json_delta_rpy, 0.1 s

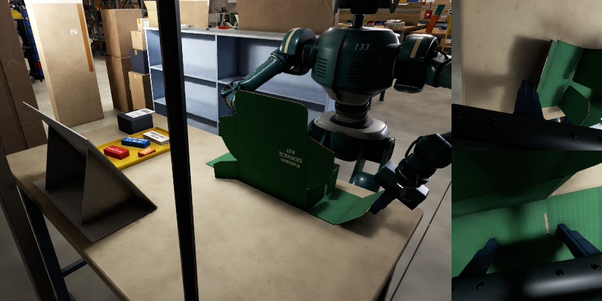R 473 -73 16, 16 0 -99, 2 -100 0, 104. L 452 285 43, 2 -41 -91, 0 -91 41, 0. Base. Camera 1196 443 527, -66 -61 -43, -67 74 -1

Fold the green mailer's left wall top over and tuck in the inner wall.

{"left": {"position": {"x": -0.2, "y": -7.3, "z": 8.8}, "rotation": {"roll": 0.2, "pitch": -1.1, "yaw": -0.1}}}
